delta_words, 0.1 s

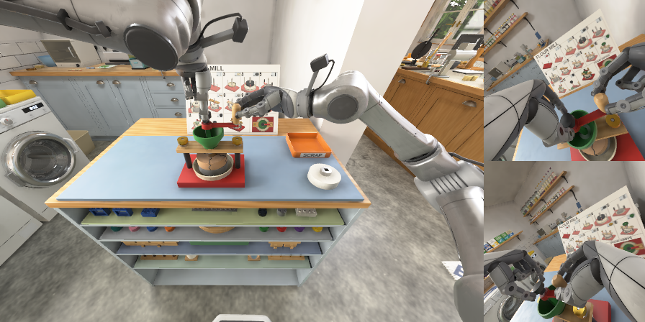R -6 164 408, -93 34 -13, -14 0 99, 17, tips 15 31 134, 26 65 135, 6 63 135, -11 47 60. L -94 162 393, 0 100 0, 24 0 -97, 18, tips 15 -28 135, 17 -74 136, 7 -49 68, -12 -46 60. Camera 385, 0 63 77, 100 0 0

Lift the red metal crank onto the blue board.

R right 0 tipaway 0 close 15t500511497i499493498m500496499r500499500 L right 0 open 7t499506499i499496500m500502507r500501505
